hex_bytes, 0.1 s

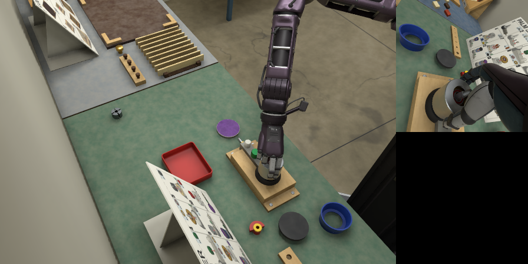R 199 759 510, 0 100 1, -8 1 -100, 71, tips 13 -1 105, 20 82 106, 5 82 105, -9 34 55, -18 33 50. Base. Camera 861, 0 78 63, 100 0 0

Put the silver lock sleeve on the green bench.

8058008058037FB8B525A80080080080081E7F5800818800800800800800800800800800800
